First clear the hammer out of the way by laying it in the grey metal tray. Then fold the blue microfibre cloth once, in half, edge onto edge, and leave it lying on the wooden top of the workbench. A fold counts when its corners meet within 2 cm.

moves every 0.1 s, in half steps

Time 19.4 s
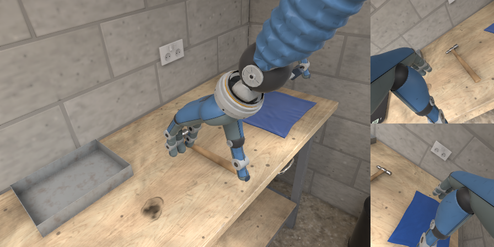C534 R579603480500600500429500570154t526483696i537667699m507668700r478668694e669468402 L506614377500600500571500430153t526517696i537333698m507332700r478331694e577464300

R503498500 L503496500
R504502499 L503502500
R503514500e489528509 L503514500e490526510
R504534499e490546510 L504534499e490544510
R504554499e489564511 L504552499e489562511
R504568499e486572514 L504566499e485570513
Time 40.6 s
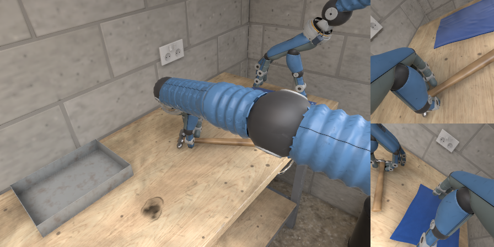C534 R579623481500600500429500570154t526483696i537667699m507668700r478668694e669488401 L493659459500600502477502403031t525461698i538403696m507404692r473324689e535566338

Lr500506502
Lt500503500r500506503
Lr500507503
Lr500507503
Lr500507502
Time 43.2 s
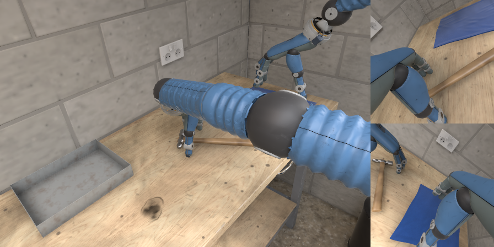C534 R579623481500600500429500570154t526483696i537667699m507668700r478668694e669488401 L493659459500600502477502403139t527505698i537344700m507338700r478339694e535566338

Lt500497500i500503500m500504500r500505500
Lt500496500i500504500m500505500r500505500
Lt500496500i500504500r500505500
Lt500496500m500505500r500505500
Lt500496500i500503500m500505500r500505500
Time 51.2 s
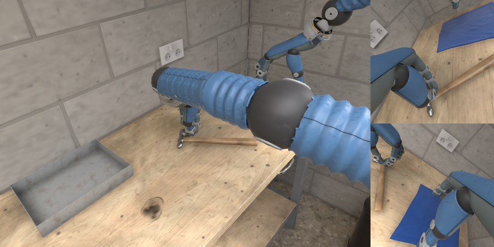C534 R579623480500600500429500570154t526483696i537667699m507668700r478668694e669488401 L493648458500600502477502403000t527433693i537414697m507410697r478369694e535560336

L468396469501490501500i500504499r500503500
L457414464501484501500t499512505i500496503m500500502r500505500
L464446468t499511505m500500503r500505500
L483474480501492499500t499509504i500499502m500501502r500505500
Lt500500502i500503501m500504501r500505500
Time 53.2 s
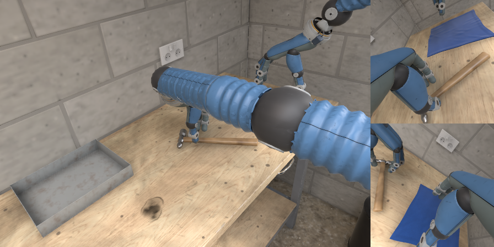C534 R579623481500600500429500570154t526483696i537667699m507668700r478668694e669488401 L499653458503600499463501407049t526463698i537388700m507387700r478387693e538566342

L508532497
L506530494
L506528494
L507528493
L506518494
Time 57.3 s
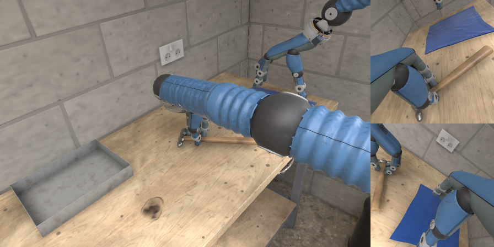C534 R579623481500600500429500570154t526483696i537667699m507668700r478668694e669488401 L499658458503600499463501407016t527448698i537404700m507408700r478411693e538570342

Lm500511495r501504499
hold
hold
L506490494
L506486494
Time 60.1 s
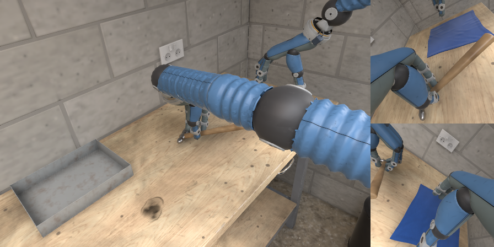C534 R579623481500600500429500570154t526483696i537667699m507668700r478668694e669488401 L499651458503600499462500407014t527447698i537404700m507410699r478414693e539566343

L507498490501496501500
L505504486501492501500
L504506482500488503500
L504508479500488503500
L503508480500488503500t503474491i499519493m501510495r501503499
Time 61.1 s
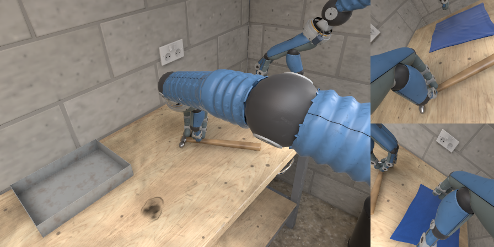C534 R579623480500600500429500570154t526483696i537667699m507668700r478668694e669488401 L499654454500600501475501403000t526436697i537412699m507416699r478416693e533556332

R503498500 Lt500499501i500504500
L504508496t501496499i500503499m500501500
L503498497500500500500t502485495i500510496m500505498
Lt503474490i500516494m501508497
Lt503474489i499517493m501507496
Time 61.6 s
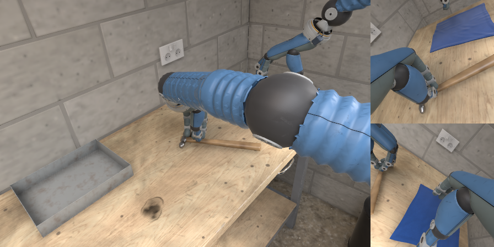C534 R579623481500600500429500570154t526483696i537667699m507668700r478668694e669488401 L499654454501600501475501403000t527432696i537413699m507419699r478415693e533555331

Lt503476490
Lt503478490i499516494m500505497
Lt502482492i500510497
Lt501495497i501496502m499496501r500503499
Lt499527506i503462507m499469507r502518482
Lt495561506i504441504m498438507r504529449
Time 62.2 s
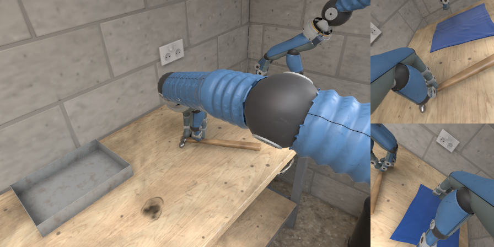C534 R579623480500600500429500570154t526483696i537667699m507668700r478668694e669488401 L498653454501600501475501403000t527433696i538404703m506411700r479422689e533555331

Lt499571504i505428495m504424501r503517428
Lt501560496i502454492m501442501r501502441
R503498500 Lt503534494m504478497r500495470
Lt501518496m502489497
Lr500497494
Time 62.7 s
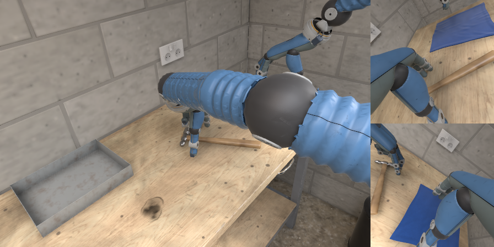C534 R579623481500600500429500570154t526483696i537667699m507668700r478668694e669488401 L498654454501600501475501403151t526514697i542332698m509340702r482438612e533555331

Lm501493498
hold
Li500501500
hold
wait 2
Li500501501
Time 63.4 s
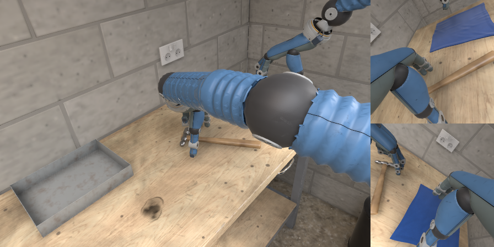C534 R579623480500600500429500570154t526483696i537667699m507668700r478668694e669488401 L499654454501600501475501403153t526518696i542333698m511332700r482435607e533555331

hold
Li500499500
Li500499500
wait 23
L500496503500502500500t500487502i500509501m500506500
L497496509499506501500t500481502i500515501m500512500
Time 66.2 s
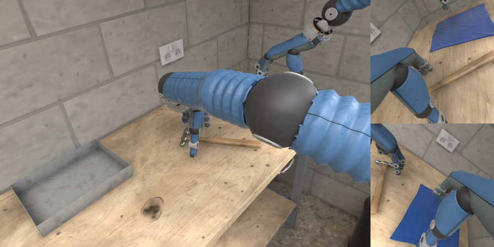C534 R579623480500600500429500570154t526483696i537667699m507668700r478668694e669488401 L499654454501600501475501403153t526515697i542335699m511333700r482435607e533556331

L496498516499508501500t500483502i500514501
L495500517499510501500t500488500i500511500m501511500
L495500517499510501500t500488500i500511500m501511500
L496500516500510500500t500488500i500511500m500511500
L497500514501508501500t500487500i500511500m500512500
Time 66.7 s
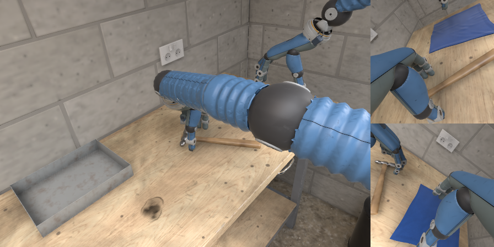C534 R579623480500600500429500570154t526483696i537667699m507668700r478668694e669488401 L497654457501600500469500405113t526492698i542356700m511351700r482435607e536564339

L499502510500508503500t500490500i500511500m500512500
L500506506t500491500i500511500m500512500
L504506501499504501500t500492500i500511500m500512500
L507508498t500492500i500512500m500512500
L507508496t500492500i500512500m500512500
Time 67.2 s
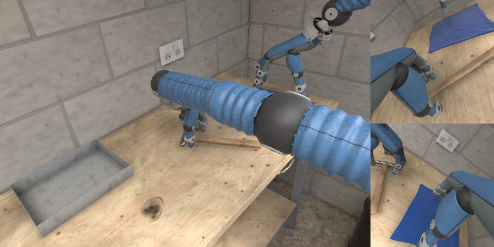C534 R579623480500600500429500570154t526483696i537667699m507668700r478668694e669488401 L495656460501600500464500407076t526476698i542375700m511371700r482435607e540571345

Lt500492500i500512500m500512500
Lt500491500i500506500m500513500
Lt500491500i500506500m500506500
Lt500497500m500506500
Lt500497500
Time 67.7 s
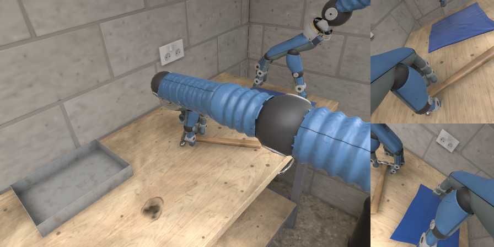C534 R579623480500600500429500570154t526483696i537667699m507668700r478668694e669488401 L495657460500600500464500407050t526464698i542388700m511387700r482435607e541573346

L508498491t500499499i500502499m500503499r500500499
L508502491t501493499i500504499m500504499r500500497
L508506491t500498500i501500500m500500499r499500500
L508510491i500499500m500499500r500500501
L508510491
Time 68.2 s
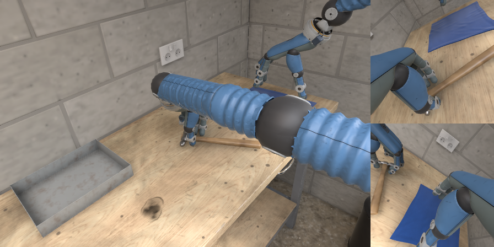C534 R579623480500600500429500570154t526483696i537667699m507668700r478668694e669488401 L495658460500600500464500407044t526460698i542390699m511390699r481435606e541574346

L508508491
L510506490
hold
hold
hold
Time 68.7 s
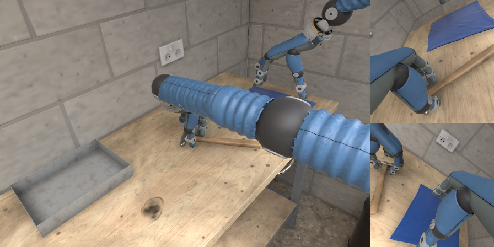C534 R579623480500600500429500570154t526483696i537667699m507668700r478668694e669488401 L495659460500600499464500407045t526460698i542390699m511389699r482435606e541574346

Lt501501500
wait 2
L507502493t501496500i500503500m500504500
L506502491
Li500503500m500504500
Lt499496500i500503500m500504500
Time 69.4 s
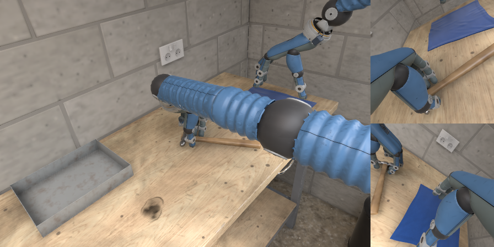C534 R579623480500600500429500570154t526483696i537667699m507668700r478668694e669488401 L495659460500600499465499406039t527458698i542392699m511393699r482435606e542576348

Lt499496500i500503500m500504500
Lt499496500i500503500m500504500
Lt499495500i500503501m500504501
Lt499495500i500503501m500504501
Lt499494500i500504500m500505500
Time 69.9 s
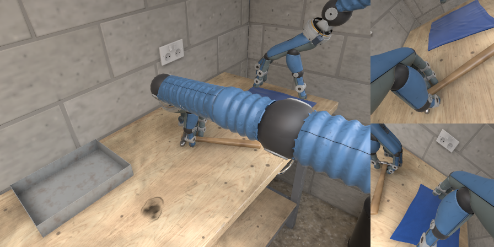C534 R579623480500600500429500570154t526483696i537667699m507668700r478668694e669488401 L494659460500600499465499406033t527456698i542396700m511399700r482435606e542576348

Lt499494500i500506500m500506500
Lt500493500i500506500m500506500
Lt500492499i500501499m500500499
Lt500492499i500499499
Lt500492498i499505499m500505498
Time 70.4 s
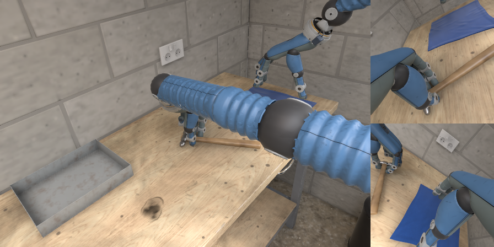C534 R579623480500600500429500570154t526483696i537667699m507668700r478668694e669488401 L494659460500600499465499406023t527450699i542401699m511403699r482435607e542576348

Lt501481495i499512498m499511497r500500496
Lt503471490i498516496m499516495r500500495
Lt503467488i498516495m499515494r500500495
L511498491t503466488m499515494r500500495
L511492491t503467489r500500495
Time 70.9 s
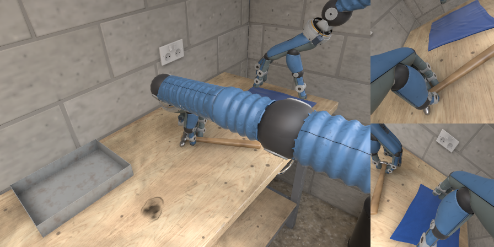C534 R579623480500600500429500570154t526483696i537667699m507668700r478668694e669488401 L494659460500600499465499406017t527449698i542404700m511406699r482435601e542576348

L511486491i497516495r500499495
L511480491r500499496
L511472491r500499496
L511466491r500499496
L510464490
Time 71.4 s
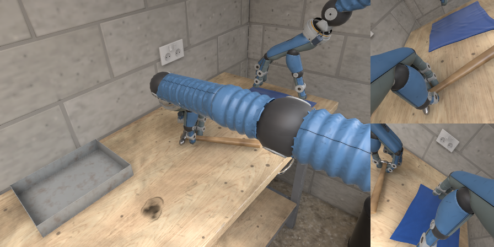C534 R579623481500600500429500570154t526483696i537667699m507668700r478668694e669488401 L494657461500600500464500407017t526448698i542404700m511405700r482434593e542575348

L511466489m499516493r499498497
L511474489
hold
hold
hold
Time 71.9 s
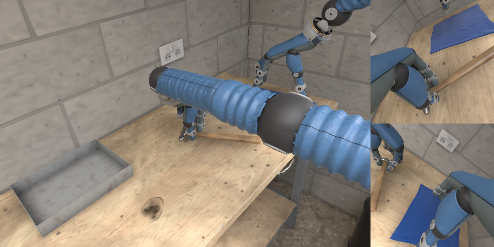C534 R579623480500600500429500570154t526483696i537667699m507668700r478668694e669488401 L494653461500600500464500407017t526448698i542404700m511405700r481432590e542573347

hold
hold
L504480484501496501500
L493464479503490500500
L475442468503482500500
L457424455504476501500
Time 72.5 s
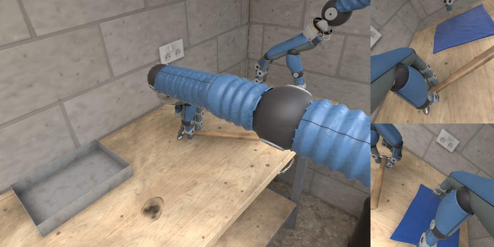C534 R579623481500600500429500570154t526483696i537667699m507668700r478668694e669488401 L492649459500600500470500405017t526448698i542404700m511405700r481432590e539567343

L438420443506468500500
L421426435507460501500
L405446428509456503500
L397464425507454504500
L393478424509452506500
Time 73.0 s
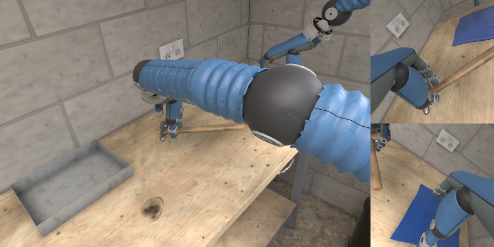C534 R579623480500600500429500570154t526483696i537667699m507668700r478668694e669488401 L475638447498600504497504400017t526448698i542404700m511405700r481432590e531550326

L391486425509452506500
L391488425509452506500
L391488425507452507500
L391486425507452507500
L391488425507452507500
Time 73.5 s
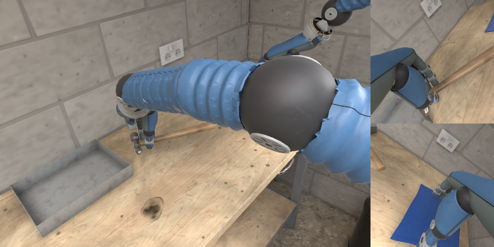C534 R579623480500600500429500570154t526483696i537667699m507668700r478668694e669488401 L455638434494600508526509404017t526448698i542404700m511405700r481432590e528542314

L391488425507452507500
L391488425506452508500
L391488425506452508500
L393486427506452508500
L391486428506452508500t505468489i497516494m499517492r500499500
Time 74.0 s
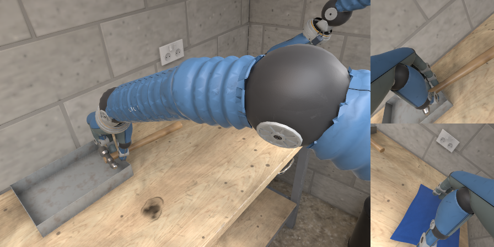C534 R579623480500600500429500570154t526483696i537667699m507668700r478668694e669488401 L431637418488599511558516420017t526448698i542404700m511405700r481432590e529538311

L391486428506452508500
L391486428503452508500
L391488428503452508500
L391486428504452510500
L391486431504452510500
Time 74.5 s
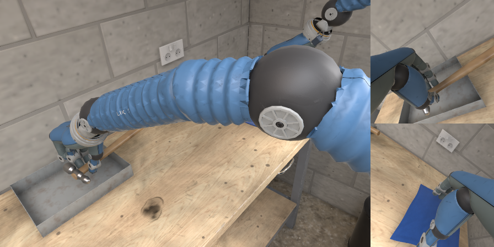C534 R579623480500600500429500570154t526483696i537667699m507668700r478668694e669488401 L408637404483598510580520443017t527448698i541404700m512406700r481431590e530540316

L393486430504452510500
L396488432504452510500
L408496439503456511500
L427508452502464510500
L454518470500476508500
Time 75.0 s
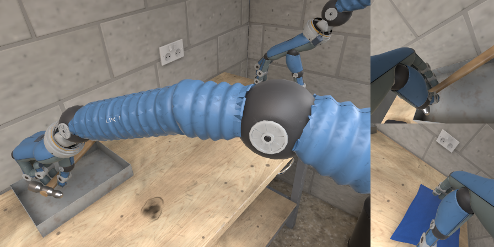C534 R579623480500600500429500570154t526483696i537667699m507668700r478668694e669488401 L389637392478597508591523467017t527448698i541404700m512406700r481431590e529553323

L479522485499486507500
L497516494
L506506497
hold
hold
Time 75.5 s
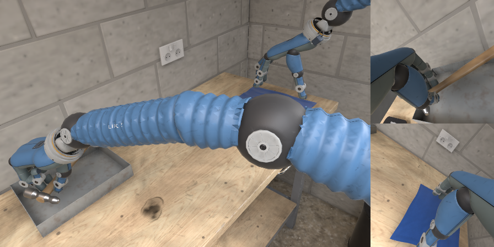C534 R579623480500600500429500570154t526483696i537667699m507668700r478668694e670488402 L385641390475597506593525473017t527448698i541404700m512406700r481431590e529560326

L508492497500500503500
L508494497500500503500
hold
L510492498
Lt504469489m498517491
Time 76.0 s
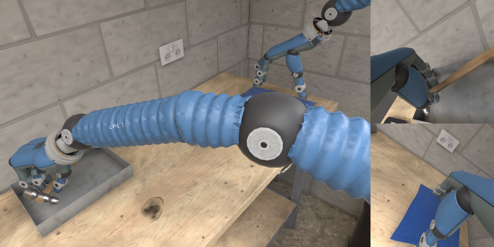C534 R579623480500600500429500570154t526483696i537667699m507668700r478668694e669488402 L385641390474596506592526473017t527448698i541404700m512406700r481431590e529560326

hold
L511494497
L508508497
L508524497
L508540497
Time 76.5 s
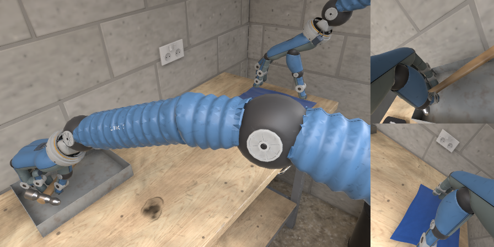C534 R579623480500600500429500570154t526483696i537667699m507668700r478668694e670488402 L385643390474596506592526472017t527449698i541405700m511406699r481431590e529560326

L508548497
L508544497
L510538498
L511528497
L511522497
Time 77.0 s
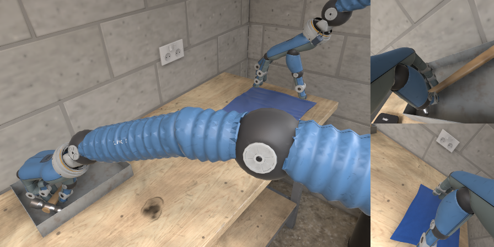C534 R579623480500600500429500570154t526483696i537667699m507668700r478668694e670488402 L385653390474597506592526472017t527449698i541405700m511406699r481431590e528567327

L511518497
L508514497
L510508496
hold
hold
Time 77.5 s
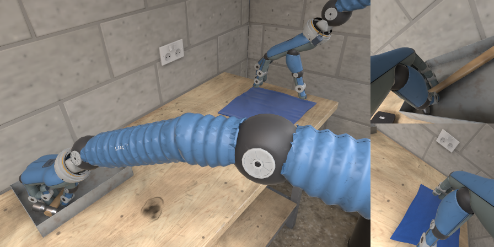C534 R579623480500600500429500570154t526483696i537667699m507668700r478668694e670488402 L385656390474596506592526473017t527449698i541404700m511406699r481431590e528569327

hold
L510494498
hold
hold
hold
L510496498t503477493i499512496m499513494
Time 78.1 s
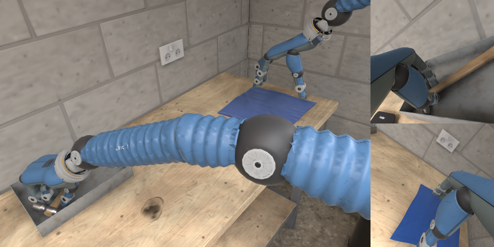C534 R579623480500600500429500570154t526483696i537667699m507668700r478668694e669488402 L385656390474597506592526472017t527449698i541405700m511406699r481431590e528570327

Lt501492498i500504499m500504498
Lt500501500i500499500m500499500
Lt500502500i499498500m500498500
L510496496t500503500i499497500m500498500
Lt500505500i500495500m500496500
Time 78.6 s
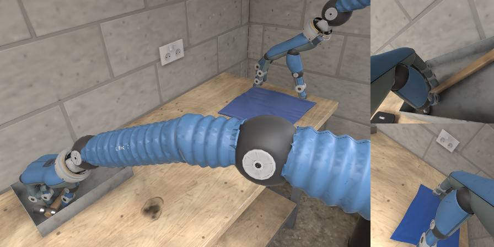C534 R579623480500600500429500570154t526483696i537667699m507668700r478668694e669488402 L385656390474596506592526472021t526450698i541402700m511404700r481431590e528570327

L510496496t500511500i500490500m500488500r500503507
Lt500512500i501491500r500502508
Lt500511500r500502508
Lt500508500r500501508
Lr501502507
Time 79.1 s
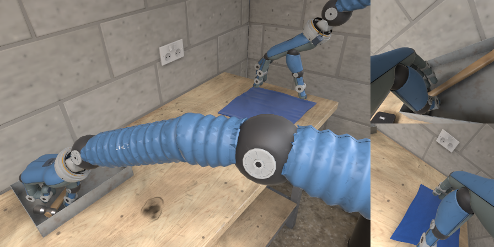C534 R579623480500600500429500570154t526483696i537667699m507668700r478668694e669488402 L385656390474596506592527473042t526461697i542392700m511392700r481434600e528570327

Lr501501506
L510498496t500503501
L510490496
L510478496t500502501
L508448497
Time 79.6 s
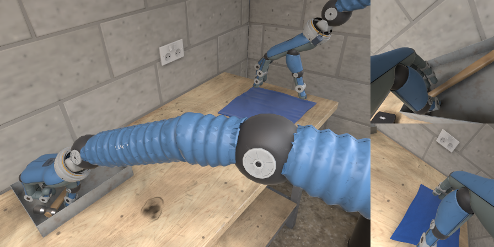C534 R579623480500600500429500570154t526483696i537667699m507668700r478668694e669488402 L385655390474596506592526473045t526463698i542392700m511392700r482435606e528569327

L510416498t500498501
L524388498t500495500
L540376497
L561388495
L579408493
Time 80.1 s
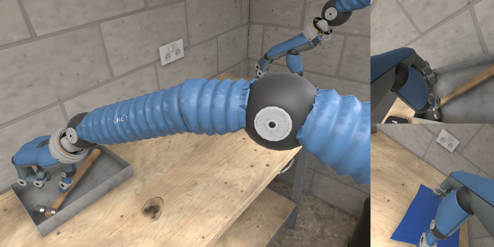C534 R579623480500600500429500570154t526483696i537667699m507668700r478668694e670488402 L389637390473596507592528473041t526459698i542392700m511392700r482435606e532550327

L583434492
L572454492
L551470494
L531484497
hold
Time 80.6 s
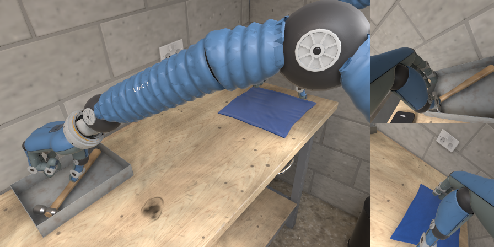C534 R579623480500600500429500570154t526483696i537667699m507668700r478668694e669488402 L400628389472596507592528473041t526459698i542392700m511392700r482435606e542532330

hold
hold
hold
hold
hold
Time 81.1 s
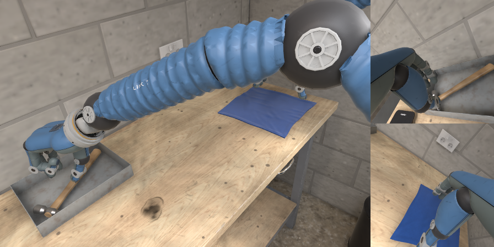C534 R579623480500600500429500570154t526483696i537667699m507668700r478668694e669488402 L401628388474596506592527473041t526459698i542392700m511392700r482435606e542531329

hold
L504496501
L506496503
L506494503
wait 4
Lt500501500i500497500
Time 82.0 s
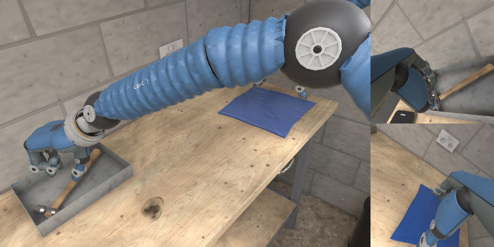C534 R579623480500600500429500570154t526483696i537667699m507668700r478668694e669488402 L402628389474596506592526473041t526459698i542392700m511392700r482435606e542531330

Lt500513503i500483504m500490502r499502508
Lt500534503i498468503m499471503r498497541
Lt501545500i496452499m498460503r496455579
Lt501543496i496459495m496457499r497412576
Lt500528495i497475495m497473498r498411542
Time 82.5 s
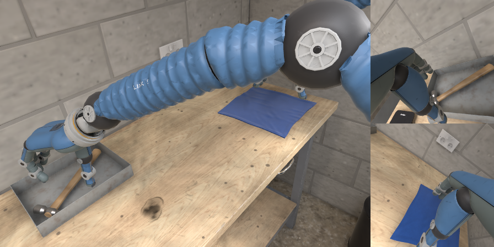C534 R579623480500600500429500570154t526483696i537667699m507668700r478668694e669488402 L402628389474596506592527473142t527510699i538337700m508345702r478374694e542531330

Lm498481496r500446508
Lm500491498r500474498
Lr500486498
Rt500508502i500492501m500492500r500492500 L511496505t500492502i500508501m500509500r500508499
Rt500511502i500489501m500488500r500488500 L527496515500502500500t500489502i500512501m500512500r500511500
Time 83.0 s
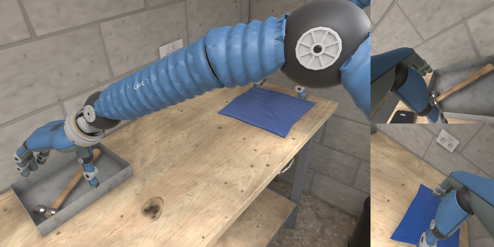C534 R579623480500600500429500570150t527487698i537661700m507663700r478664694e669488402 L402628389474596506592526472147t526513698i537341701m507338700r478341694e542531330

Rt500511501i500488500m500488500r500488500 L553498532499504499500t500488501m500512500r500512500
Rt500512500i500488500m500488500r500488500 L580498550497506497500t500489500i500505498m500512500r500511500
R507498510t500510500i500488500m500488500r500488500 L604498565497508494500t500490500i500506499m500512500r500511500
R515502525t500511500i500487500m500488500r500488500 L619498576497510494500t500489500i500510500m500512500r500511500
R523508551t500511500i500488500m500488500r500488500 L626502580496510493500t500489500i500511500m500512500r500511500
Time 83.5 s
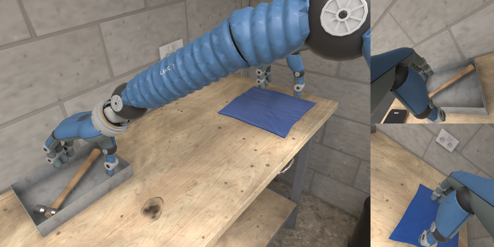C534 R579623482501600500429500570112t527505698i537641700m507644700r478644694e669488402 L418628400476597507591525468112t526495698i537355700m507357700r478358694e552525336

R532514579499498501500t500510500i500488500m500488500r500488500 L627502584497510492500t500490500i500510500m500512500r500512500
R541520604t500510500i500488500m500488500r500488500 L629504586496510490500t500490500i500510500m500512500r500512500
R547522621499498504500t500509500i500488500m500488500r500488500 L629502586496510490500t500491500i500511500m500512500r500511500
R552524628500496503500t500509500i500495500m500495500r500495500 L630502584496512490500t500491500i500511500m500505500r500505500e552492536
R553524629t500509500i500496500m500495500r500495500 L629502583497512492500t500491500i500509500m500505500r500504500e550494535
